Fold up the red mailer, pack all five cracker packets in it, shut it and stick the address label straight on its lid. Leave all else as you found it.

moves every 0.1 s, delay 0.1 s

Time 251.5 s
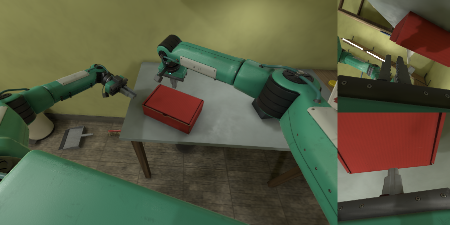C552 R506624388509598519409500542000e570563314 L461631380585525454541524588012e379590322 E518551

B480524478
B472534469
B468539464
B467541463
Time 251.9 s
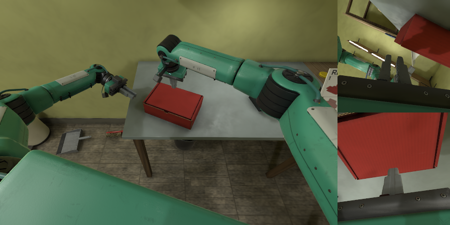C551 R505623388509598519409500542000e570563315 L460630380585525454541523588012e379590322 E518551

B469537466
B476529472
B485518482
hold
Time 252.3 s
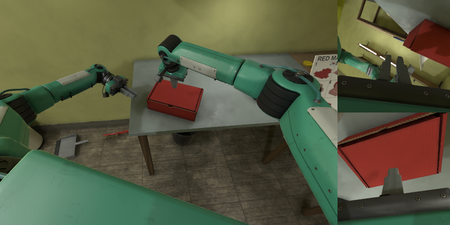C551 R507624388509598519409500542000e572564315 L462631380585525454541523588012e381591323 E518551

hold
hold
hold
hold
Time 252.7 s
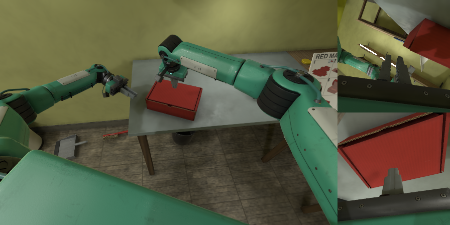C552 R506624388509598519409500542000e570564315 L461631380585525454541524588012e379590322 E518551

R500498498 L500498498 E496498
E477489
L502499499 E449476
E425465
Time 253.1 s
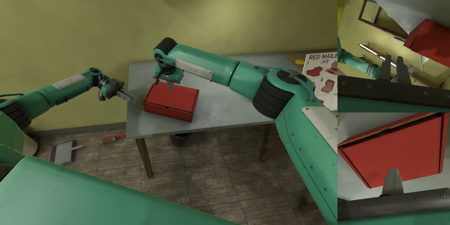C549 R492624387507598520406500534000e563564320 L448631375589525461533523591012e372591311 E513549

E420463
E437471
hold
hold
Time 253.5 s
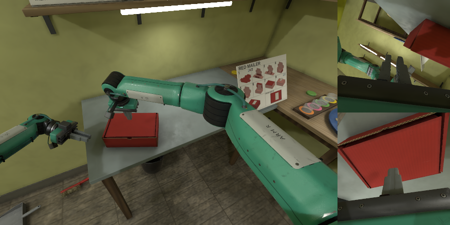C541 R448627376501598521400500506000e535567332 L409634352596525488506523597012e355594268 E496541

hold
hold
hold
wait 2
R513501503501502504514
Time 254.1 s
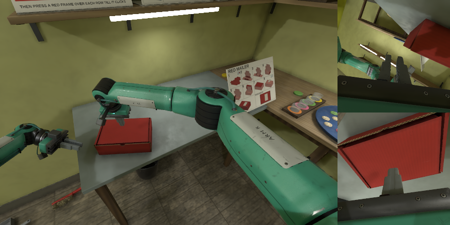C541 R445627375501598521400500504000e533567333 L407634350596525490504523597012e354594266 E495541

R526502508503503508510
R538503513504504511500
R545504516504506513500
R547504517504506513500
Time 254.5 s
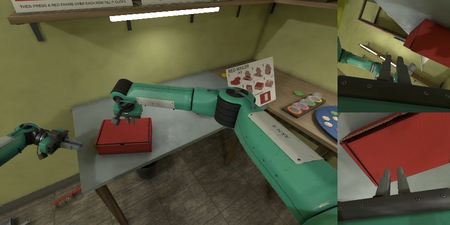C541 R460629381487596526402484511014e556570337 L407634350596525490504523597012e354594266 E495541

R546504516504506513508
R545505516505506514500
R547504516505506514505
R547504516504505513500
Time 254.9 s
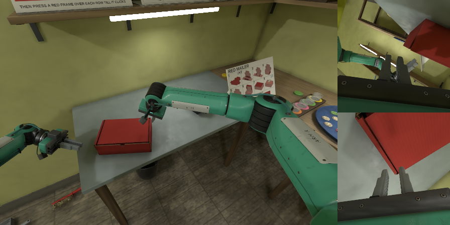C541 R480631389471589535409463518026e583577334 L406634350596525490504523597012e354594266 E495541

R547504516504505513500
R548503517505506514500
R548503517505506514500
R546503516505506513500e539511478
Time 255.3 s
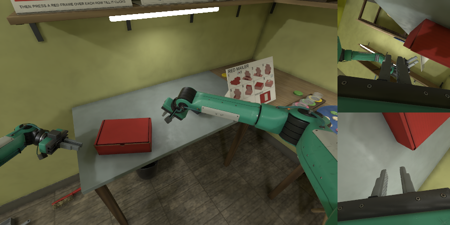C541 R500633397457579544420444522026e605583325 L406634350596525490504523597012e354594266 E495541

R547503516505506513500e537509477
R547503516504506514500e534509476
R548503517504506514500e530509476
R547503516505506514500e526508477
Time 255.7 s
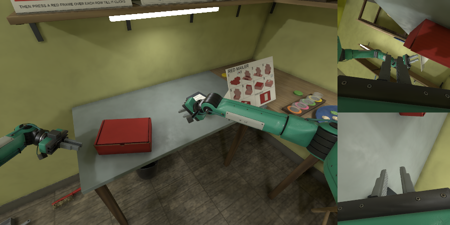C541 R521634405446566553436427525026e621587315 L406634350596525490504523597012e354594266 E495541

R548503516505506514500
R547502516505505513500
R547502516505505513500
R547502516505506514500
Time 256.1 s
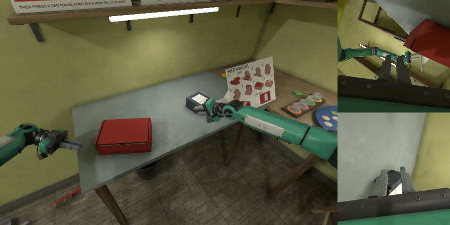C541 R542636413439549562455414524026e630590305 L406634350596525490504523597012e353594266 E495541

R547502516505506514500
R546502517505506514500
R543503519505506513500
R528504520504504510500
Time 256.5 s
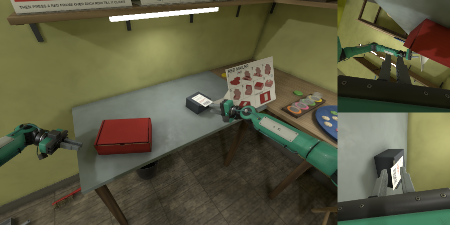C541 R563637422437532571476405521026e630605296 L406634351596525490504523597012e353594266 E495541

R513505519503503507500
R503503511501502504500
R500500503
hold
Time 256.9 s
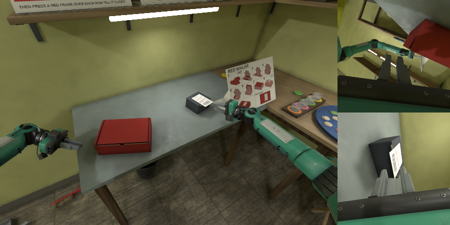C541 R567639428437526573483404520026e624611297 L406634350596525490504524597012e354594266 E495541

hold
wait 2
R499499499
R499499499
R499499499
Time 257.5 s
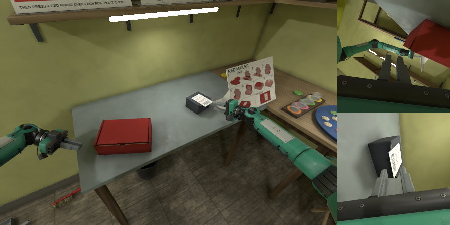C541 R566639428438526574483404520026e624611297 L406634350596525490504524597012e353594266 E495541

hold
hold
hold
R495502510
R490505521501500500503
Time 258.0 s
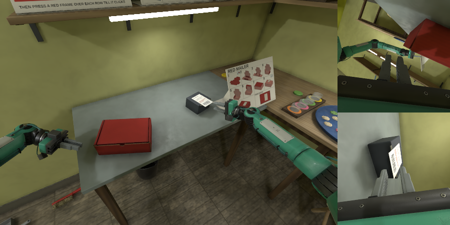C541 R566639430438526574483404520026e622611299 L406634351596525490504523597012e353594266 E495541

R487506522
R488505516500501500491
R493502508
R497500503
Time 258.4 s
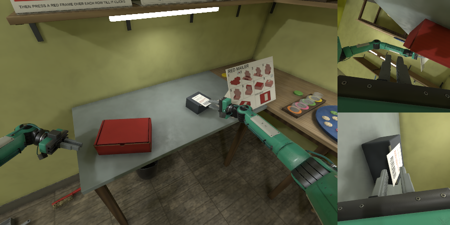C541 R561642437438526574483403520020e613613305 L406634350596525490504524597012e354594266 E495541

hold
hold
R501499499500500500480
hold
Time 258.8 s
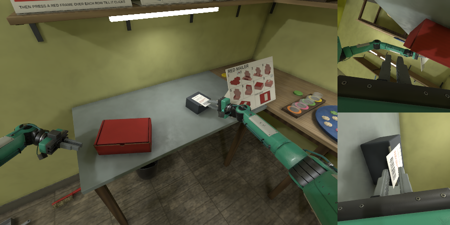C541 R560642438438526574483403520001e612613306 L406634350596525490504524597012e354594266 E495541

hold
hold
R501500498
R502493498
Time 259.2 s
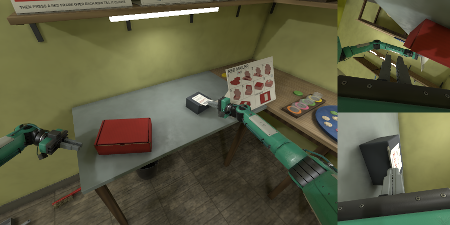C541 R560641438438525574484403520000e612613306 L406634350596525490504523597012e354594266 E495541

R502484497
R504470496
R504459495
R503458496
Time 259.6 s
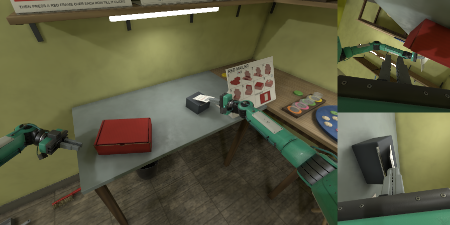C541 R561630437438526574484403520000e619606306 L406634350596525490504523597012e353594266 E495541

R502466497
R501479499
hold
hold
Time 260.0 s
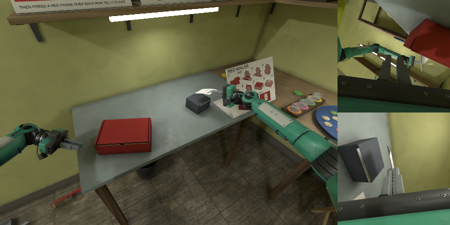C541 R562621436438526574483403520000e623600306 L406634350596525490504524597012e354594266 E495541

hold
hold
hold
R500498498
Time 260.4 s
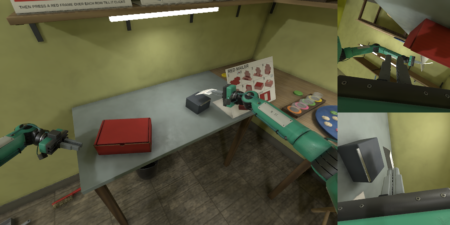C541 R562621436438526574483403520000e623600306 L406634350596525490504523597012e353594266 E495541

hold
hold
R501499499
hold
hold
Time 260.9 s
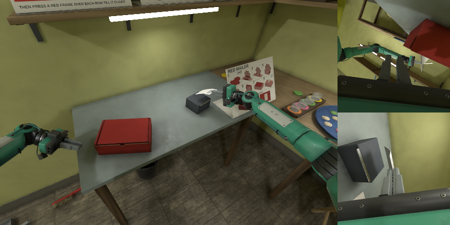C541 R562621436438526574483403520000e623600306 L406634350596525490504523597012e353594266 E495541

R489498493502502501500 L503498503498497503500
R477498487504503502500 L505498508495494507503
R467501482505504503500 L506497512493492510500
R459504479505504503500 L507497514492490511496
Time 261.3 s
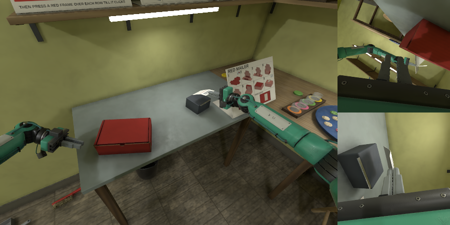C541 R553621431440521578487402516000e625600304 L408634354594534496494530595015e352592266 E495541

R459503480505504503500 L507497513493490511500
R463503481504503503500e499469517 L506498512494490510500
R464502481502503503500e493476517 L506498512493490510500
R458503478501503502500e487483518 L507497513492490511500
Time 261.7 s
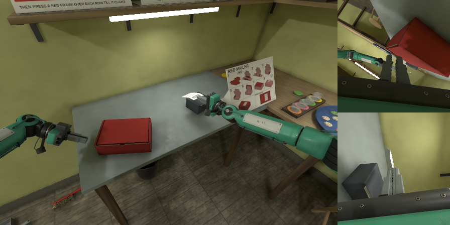C541 R535623423444514582492401511000e625588311 L411633360587548505474538589009e351587267 E495541

R456501478501503501500e483485519 L508497515493489512500
R455501477500503500500 L508497515493488512500
R455499477500505500500 L507497514492488512503
R456498477500506499500 L507497514492488512503
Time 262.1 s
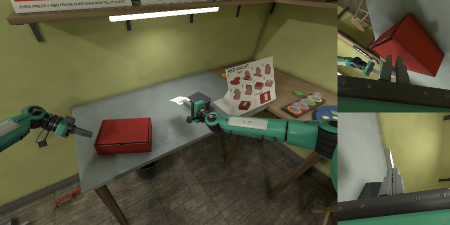C541 R516624413449513585494401511000e617583319 L414633367576564512452542577012e351582270 E495541

R455498476499507499500e468498520 L507496514493488513488
R457497477499508500500e465501519 L507496513493488512500
R457497476500508500500e460506518 L507496513492488512500
R456497475500508499500e457509516 L508497513492487512500
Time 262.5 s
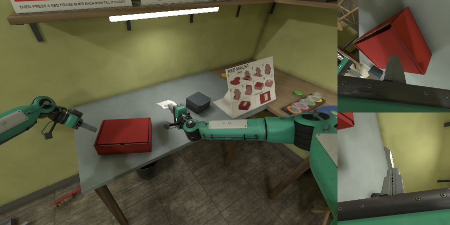C541 R496623402459514590494401513000e603583327 L417631373560578516432539562000e354577277 E495541

R457497476500509500500e454511514 L508497512493487512500
R457497475500509500500 L507496511493487512500
R458497475500508500500 L507496511493488512500
R458497475500508501500e450515505 L507496511492488512500
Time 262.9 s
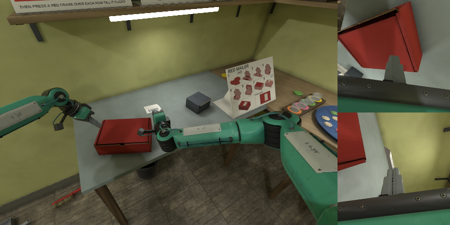C541 R477623392471515595495401514000e583589331 L420631379542589517415531543000e359571285 E495541

R457498474500509501500e445514503 L508495510492487512500
R459498475501509500500e444513499 L508495509493487511500
R459499474501508500500e444513495 L508496509493487511500
R458500473501508500500e442514491 L508495509493487511500
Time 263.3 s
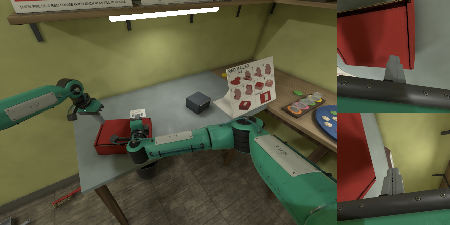C541 R458623380484515598497401515000e558595331 L423629384523597512404520521000e366566295 E495541

R462501476501508501500e446511489 L509495508493487511500
R471503481501507501500e458510488 L508495507492487511500
R482503487500504500500 L508495507493488511500
R493501493 L508496505495490509500
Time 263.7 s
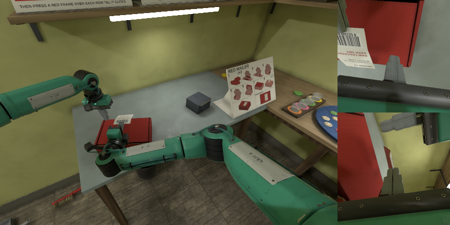C541 R445624372494514599499401514000e540599326 L426628388505600503400505500000e377562306 E495541

L505496503497494505500
L502498500498497502500
hold
L500499499
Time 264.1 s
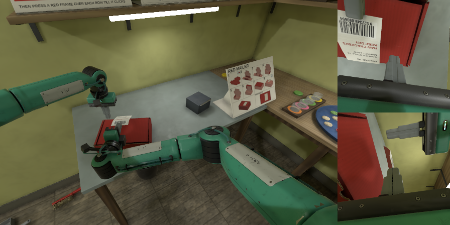C541 R444624372494514599499401514000e539599326 L427627389500600500400500494000e381561308 E495541

hold
hold
hold
R502499500 L502499499
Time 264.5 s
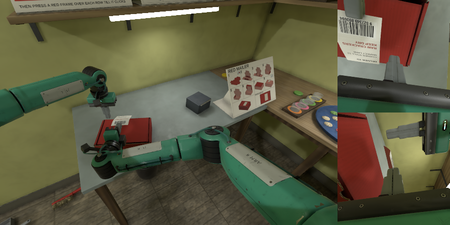C541 R444624372494514599499401514000e539599326 L427627389500600500400500494000e381561308 E495541

R502500500
hold
L501499500
hold
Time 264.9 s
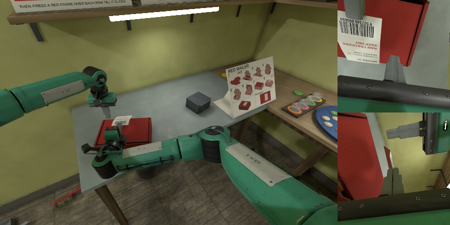C541 R444624372494514599499401514000e539599326 L427627389500600500400500494000e381561308 E495541

R502500499 L502499499
R502508496 L508500501
R502518493 L516501503
R502521495 L527503503500499501500
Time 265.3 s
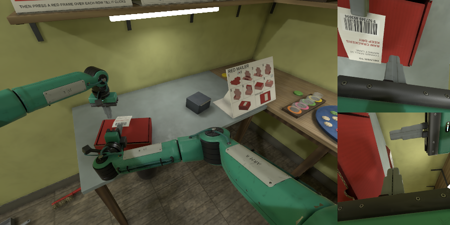C541 R445628371494514599499401514000e539601325 L430628390501600500400501494000e383561310 E495541

R501519497 L534505502
R501515497 L532511501
R501512496500499500500 L524516500
R500510495e498503498 L514522500
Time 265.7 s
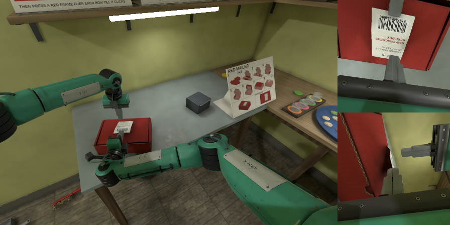C541 R445636370493514599499401514000e539606323 L443633391500600500400500493000e391564315 E495541

R501508496 L507525499
L503520499
R501500499 L501512499
L501506499
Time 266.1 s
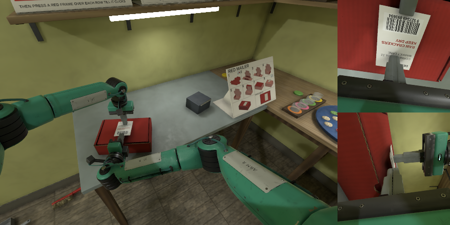C541 R445638369493514599499401514000e538606322 L445642391500600500400500493000e393569315 E495541

R501499498 L501502499
hold
hold
R501498498500500500514 L500503499
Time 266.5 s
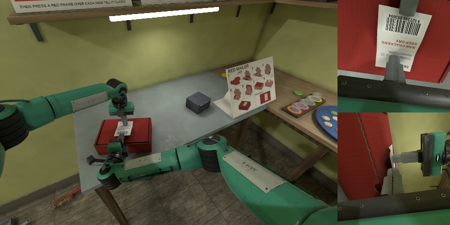C541 R445638369493514599499401514000e538606323 L444642391500600500400500493000e393569316 E495541

R501497497501500500509
R502497490
R502496480
R502495470
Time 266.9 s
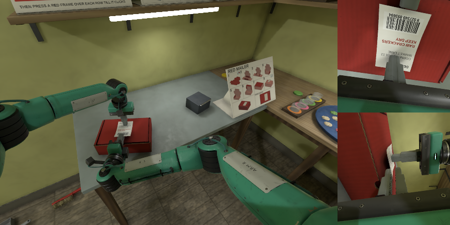C541 R445637365493514599499401514008e539607322 L444642392500600500400500493000e393569316 E495541

R503494462500500500512e498504497
R503491461e496502497 L501498498
R503487466500501500526e496501498 L501494494
R502486472 L502494482
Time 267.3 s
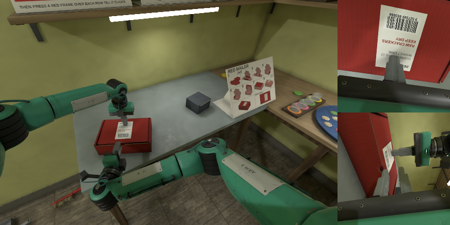C541 R446634349493514599499401514041e538608321 L445642390500600500400500493000e393568315 E495541

R502486479 L502497471e482496490
R502490488 L502503477e489498494
L502507491
L502506498
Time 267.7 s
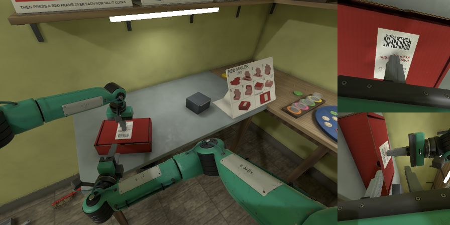C541 R447630343493514599499401514045e537608321 L445642383500600500400500493000e387567313 E495541

hold
R501500499 L501498497
L502494493
L502494480
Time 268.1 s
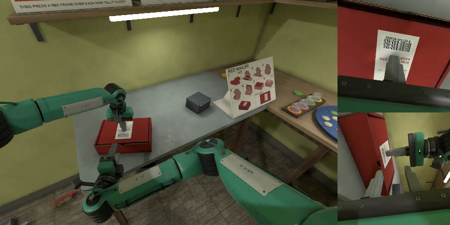C541 R447631343494514599499401514045e537608320 L445642381500600500400500493000e386567311 E495541

L503497468
L502504475
L502508490
L502506498
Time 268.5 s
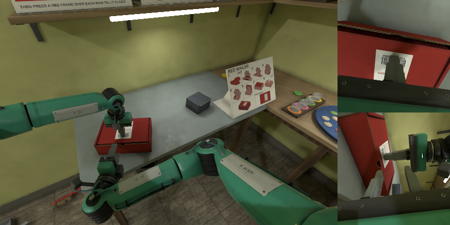C541 R447630343493514599499401514045e537608321 L446643372500600500400500493000e381567309 E495541

L501503499
hold
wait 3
R500499499
hold
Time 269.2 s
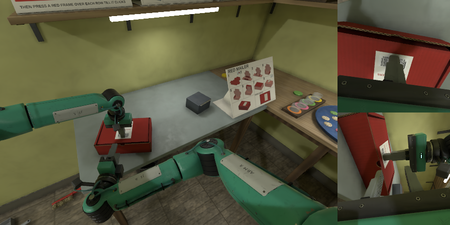C541 R447630343493514599499401514045e537608321 L446643372500600500400500493000e381567309 E495541

R500499500
hold
hold
L501494499
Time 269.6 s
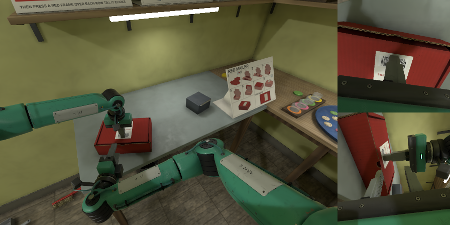C541 R446630344494514599499401514045e536608321 L446643372500600500400500493000e381567309 E495541

L500483499500500500520
L496468499
L489460498500500500540
L478459497500500500525
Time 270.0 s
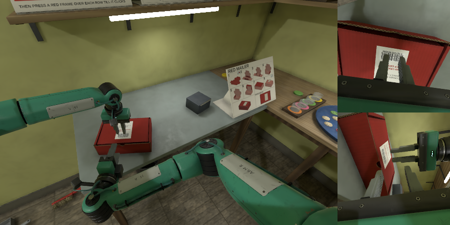C541 R446630343494514599499401514045e536608321 L443631371500600500400500493041e378562306 E495541

L470462495500500500519
L468471495
L473479495
L485488497
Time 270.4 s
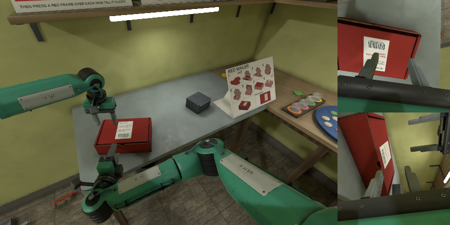C541 R446630343493514599499401514045e537608321 L430618370500600501400500493060e370556299 E495541

R502499499
hold
L501500499
hold
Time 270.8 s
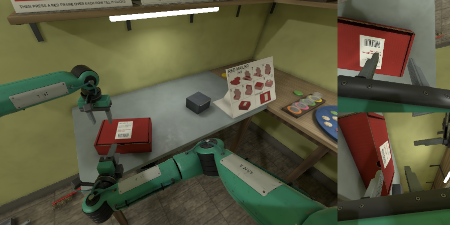C541 R446630343494514599499401514045e537608321 L429617370500600500400500493060e369556298 E495541

hold
L500499499
L500499499
hold
